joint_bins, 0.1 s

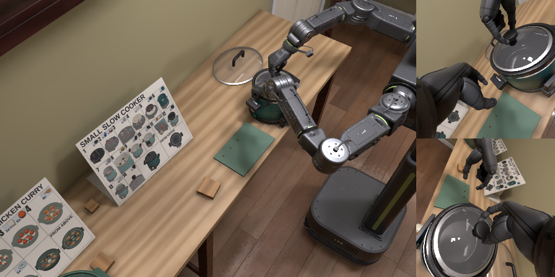R joints 99 -1 -90 71 90 -56 14, 528 186 209, 0 -1 -100, 49 87 0, 11, tips -2 22 105, 26 55 105, 5 37 58, -8 33 53, -18 33 48. L joints 83 79 -72 110 89 -64 7, 503 331 199, 0 -1 -100, -91 42 0, 22, tips 13 -15 105, 13 -63 105, 5 -36 62, -8 -34 55, -18 -33 50. Torso joints 732. Base. Camera 31 1332 1399, 36 -49 -80, -81 -59 0

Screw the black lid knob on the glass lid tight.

128 128 128 128 128 128 128 0 128 128 128 126 128 127 128 128 128 128 128 128 128 128 128 128 128 128 128 128 128 128 70 128 128 128 128 128 128 128 128 128 128 128 128 128 128 128 128 128 128 128
